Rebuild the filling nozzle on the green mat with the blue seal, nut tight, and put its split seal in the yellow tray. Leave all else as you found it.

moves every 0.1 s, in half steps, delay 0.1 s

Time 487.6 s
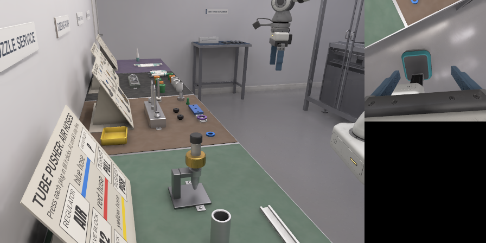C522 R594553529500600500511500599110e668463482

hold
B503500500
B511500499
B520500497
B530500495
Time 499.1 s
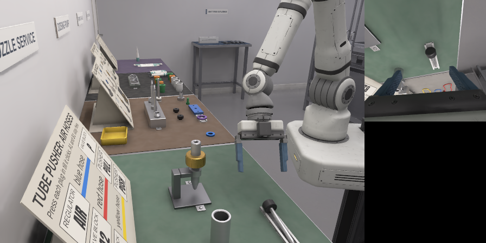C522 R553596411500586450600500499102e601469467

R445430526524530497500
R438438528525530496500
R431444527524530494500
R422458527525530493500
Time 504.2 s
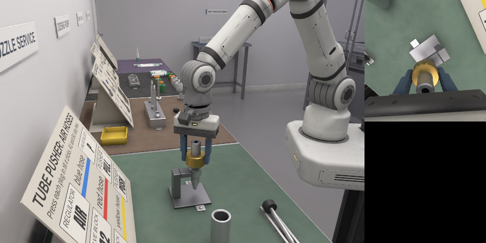C522 R512597423500600499401501510053e578482457

R501500501501386501500
R501500501501386501500
R500500500501386501500
R500500500500390503500
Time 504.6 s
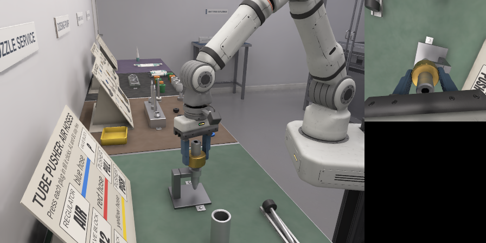C522 R512597423501600500419501441053e578482457

R500500500500402503500
R500500500500420503500
R500500500499452501500
hold
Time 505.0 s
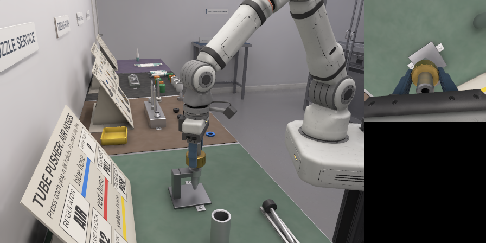C522 R512597423500600500477500403053e578482457

R500500500500498500500
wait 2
R500500500500502500510
R500500500500512500508
R500500500500550500500
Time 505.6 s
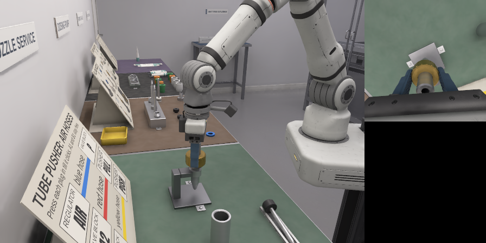C522 R512597423500600500484500401053e578482457

R500500500500590500500
R500500500499610501500
R500500500499612501500
R501498501499612499500
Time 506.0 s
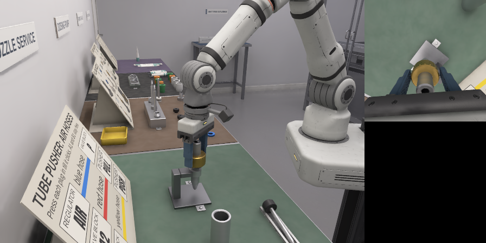C522 R512597423500600500427500431061e578482457

R501500501499614499500
R500500500500614500500
R501500499500612500500
R501500499499612499500
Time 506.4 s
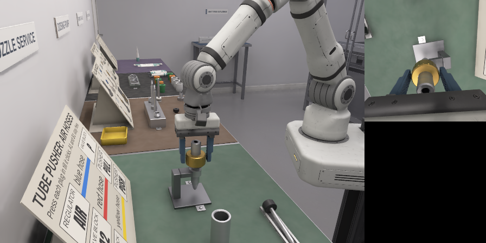C522 R512597423500600500400500507061e578482457

R500500500499614499500
R499498501500614500500
R500498500500614500500
R500500500500612500500
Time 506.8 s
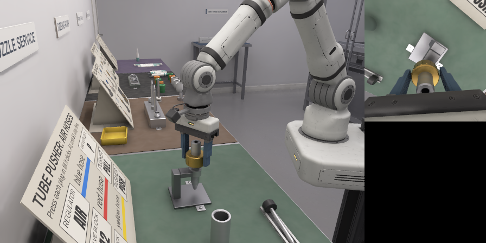C522 R512597423500600500438500579061e578482457

R500500500500612500500
R500500500499614501500
R500500500499614501500
R501500501499614499500
